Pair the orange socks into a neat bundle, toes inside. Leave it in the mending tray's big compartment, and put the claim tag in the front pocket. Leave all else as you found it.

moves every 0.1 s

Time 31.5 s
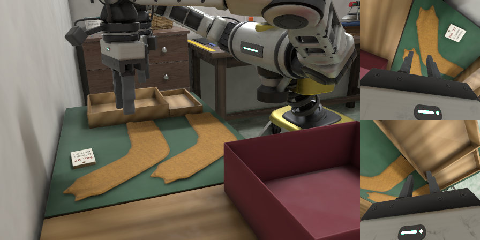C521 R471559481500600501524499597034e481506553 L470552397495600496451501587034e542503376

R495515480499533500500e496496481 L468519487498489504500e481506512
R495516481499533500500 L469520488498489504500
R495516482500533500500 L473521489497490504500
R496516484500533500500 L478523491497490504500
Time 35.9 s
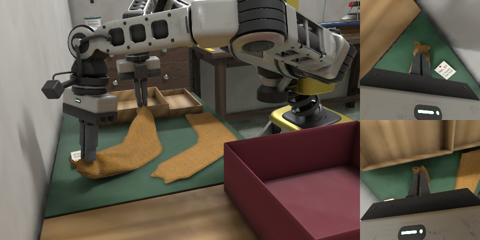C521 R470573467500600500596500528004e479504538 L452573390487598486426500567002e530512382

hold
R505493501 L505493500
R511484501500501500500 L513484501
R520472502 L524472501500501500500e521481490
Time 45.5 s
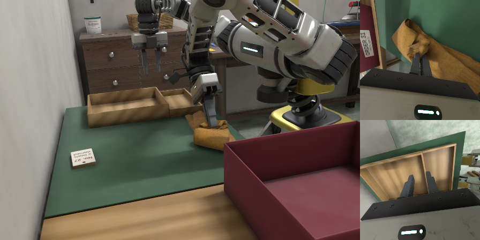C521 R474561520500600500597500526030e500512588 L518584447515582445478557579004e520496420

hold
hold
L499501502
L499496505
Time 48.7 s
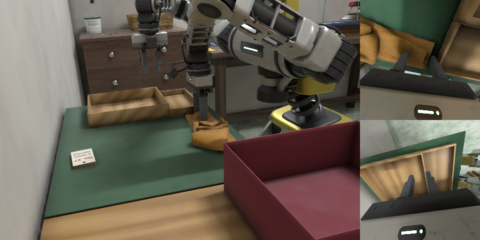C521 R474561520500600500597500526030e500512588 L512587476501600493478507597053e518500416

L501503500499500499460
L500503502500500499490
L500503502501500500493e501499502
L500503501501500500493
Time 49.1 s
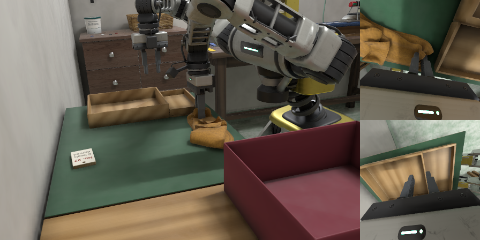C521 R474561520500600500597500526030e500512588 L512587476501600492478508597008e518500416

hold
L500502500
L501497499502500500500
L501491496504500500500
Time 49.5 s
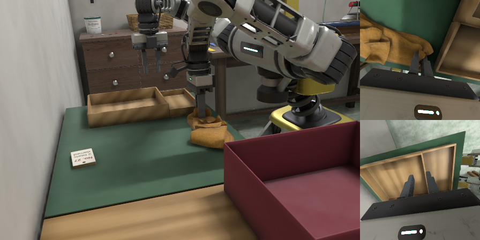C521 R474561520500600500597500526030e500512588 L512587476502600492478508597008e519499416

L502483491507500500500
L502476487510500500500
L503473482514500499500
L504473477517500498500
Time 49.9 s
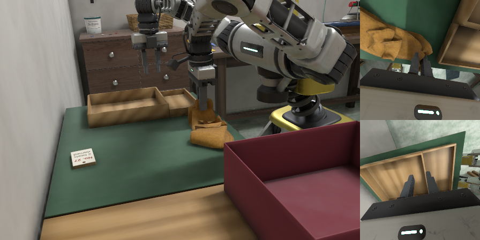C521 R474561520500600500597500526030e500512588 L513577470501600508478493597007e525499399

L505476471519501498500
L506480468520501499500e542526433
L507488465521501500500e550533437
L507495464521501501500
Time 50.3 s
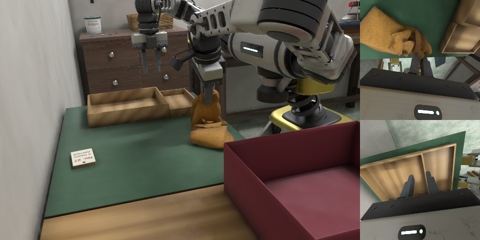C521 R474561520500600500597500526030e500512588 L516569457502593537480464591007e544510371

L506504463519501502500
L506511464517500503500
L506516466514499503500
L506519469512499503500
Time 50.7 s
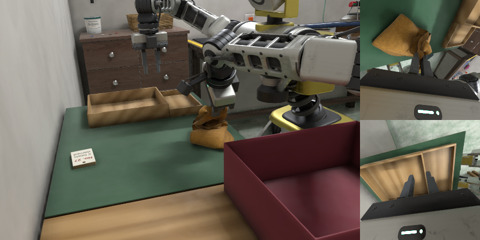C521 R474561520500600500597500526030e500512588 L519572442498580560482441578007e570528356

L505520473510499504500
L504519477508498504500
L503514484506498503500
L502509490
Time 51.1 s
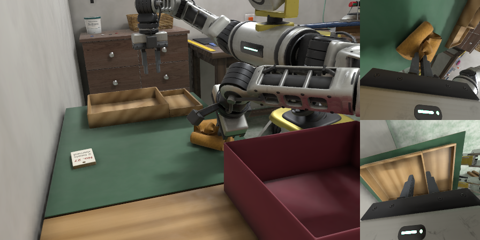C521 R474561520500600500597500526030e500512588 L522580432492571570484430570007e587536355

L501505495
L500502498500500500500
hold
hold
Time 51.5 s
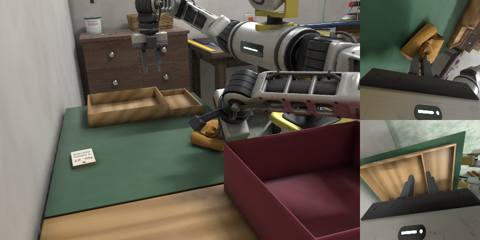C521 R474561520500600500597500526030e500512588 L522581431491571570484429569007e588537355

hold
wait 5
R500500500500499500540 L500500500500500500525
R500500500500499500540
R500500500500500500540
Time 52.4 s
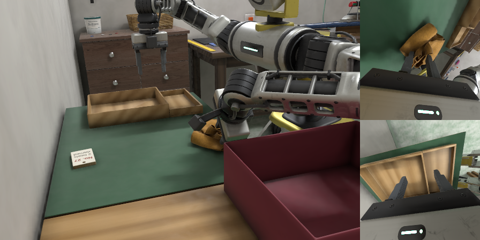C521 R474561520500600500596500527070e500512588 L522581431491571570484429569032e588537355

R501500498500501500540 L500499499
R505501489500501500535 L500497496
R511501478499500500500 L500493493
R518502465498500499500 L501487487
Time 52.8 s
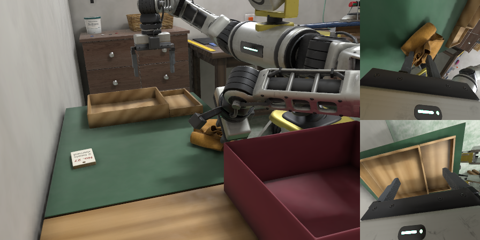C521 R478562514500600499597500526110e498510585 L522579429491571570484429569032e589537355

R524503454498501499500e484476468 L500483483
R527503447498501500500e483472459 L495480480497500500500
R528503445497501500500e483474454 L487478478492500499500
R529503445497501499500e485477450 L477476478487499499500
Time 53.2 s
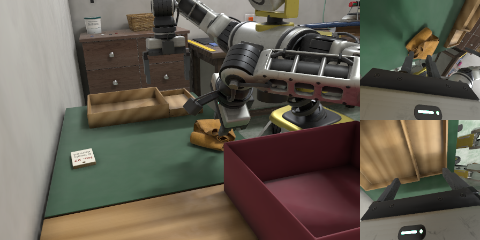C521 R490563492500600496597500525110e491499568 L519570420492576564483435574032e590535355

R529503445497501499500e488479446 L468475477483499499500e464479500
R529503444497501499500e491482444 L464475477481499499500e458474503
R528503444497501499500e495486443 L463475476480498499500e458472507
R528504445497501499500e499489443 L463478475480498498500
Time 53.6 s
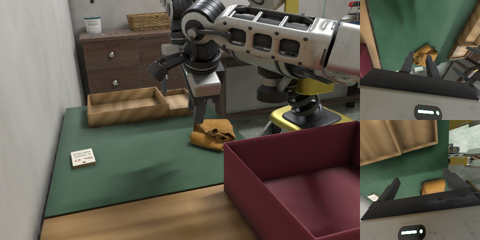C521 R503565468502600493597500523110e488491543 L504559409493591541480459589032e574525356

R527505447497501499500 L463481474481499498500
R525507451497501500500 L465489472482499498500
R522510456 L466496469482500498500
R519512461 L468500469483500498500
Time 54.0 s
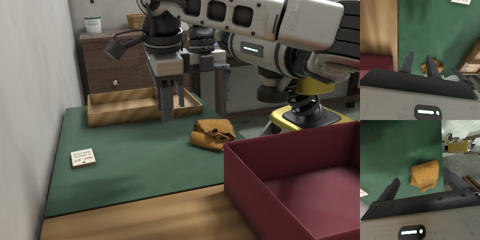C521 R514568449502600491598500522110e490489520 L489554396497599515478485596032e558517361

R517513466 L471502471485500497500
R513510475 L478503477489500498500
R508506484 L486503485492500499500
R503503492 L493501493
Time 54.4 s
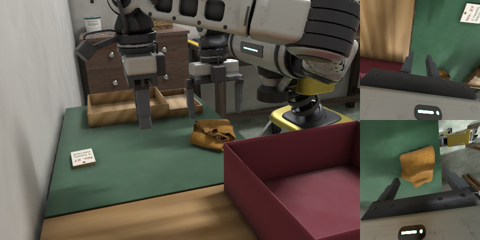C521 R519572440502600491598500522110e493491508 L481555388500600501478499597032e549514366

hold
hold
R500500500
R500501500
R499504502e501499501
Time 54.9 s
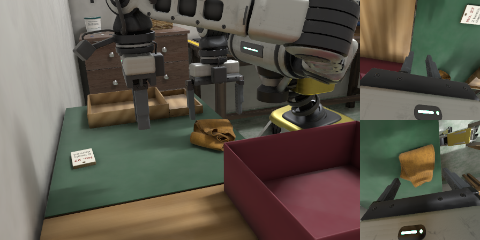C521 R519572439502600490598500522110e493492507 L481555387500600500478500597032e548514366

R498508505e499500502 Le501497501
R497515507e497502502
R496521507e496505500
R497523506e496506498 L500501500
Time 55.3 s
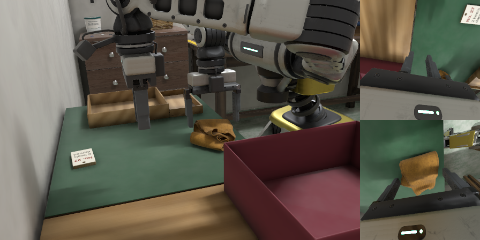C521 R518580442502600490598500522110e493493507 L481555387500600500478500597032e549513367

R498521504e497506496
R499517502e498505495
R500513501e498504496
R500508500e499502497
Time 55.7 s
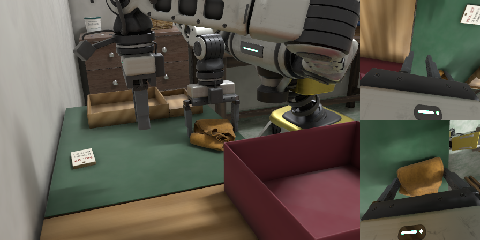C521 R518586443502600490598500522110e492495505 L481555387500600500478500597032e549513367

R500505500
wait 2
R500500500
hold
R500500500500500499460
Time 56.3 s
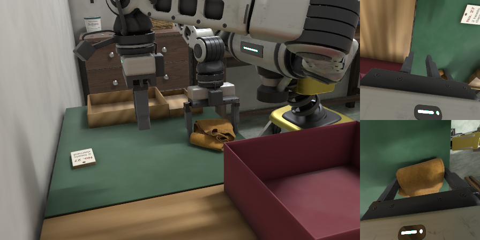C521 R518587443502600490598500522110e492495505 L481555387500600500478500597032e549513367

R500500500500500499460
R500500500500499500490
R500500500500500500490
R500500500500501500490
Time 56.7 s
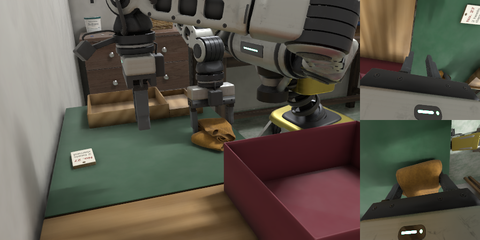C521 R518587443502600490597500523065e491495505 L481555387500600500478500597032e549513367

R500500500500501500490
R500500500500500500490
R500500500500500500490
R500500500500500500490
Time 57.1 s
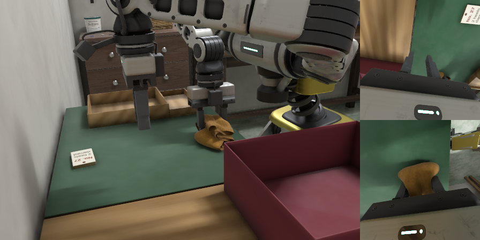C521 R517587443502599490598500522046e491495505 L481555387500600500478500597032e549513367

R500499500500500500490
R500497500500500500490
R499490500500500500490
R499482501500500500490
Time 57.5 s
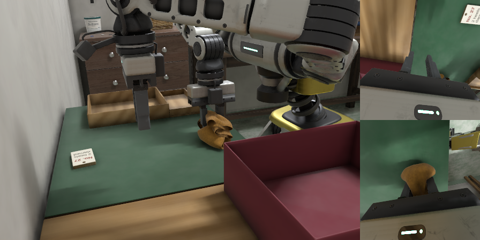C521 R517585443502599490598500522028e491495506 L481555387500600500478500597032e549513367

R498472502500500500490
R497466503500500500490
R497471503500500500490
R498480503500500500490
